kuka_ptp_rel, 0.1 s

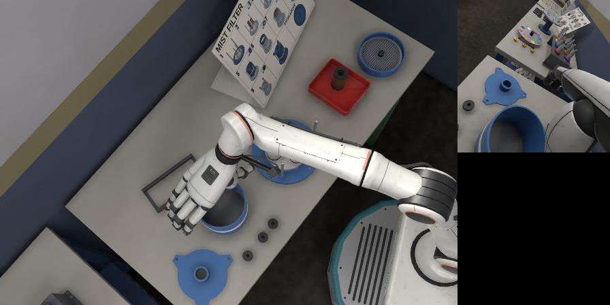R joints 6 24 70 10 87 -98, 696 63 1038, 0 0 -100, 49 87 0, 136, tips 21 -52 150, 30 183 149, 6 183 151, -18 185 145, -43 176 120. Torso joints 390. Camera 474 298 2308, 18 -27 -95, -95 -29 -9

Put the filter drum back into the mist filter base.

PTP_REL {A1 0.02, A2 -0.04, A3 0.69, A4 0.38, A5 -0.66, A6 -0.15}
SET_thumb({thumb_x 0.0, thumb_y 3.5, thumb_z 4.0})
SET_index({index_x 0.2, index_y -3.0, index_z 3.0})
SET_middle({middle_x -0.1, middle_y -3.7, middle_z 3.3})
SET_ring({ring_x -0.1, ring_y -3.8, ring_z 3.3})
SET_little({little_x 0.4, little_y -1.6, little_z 1.8})
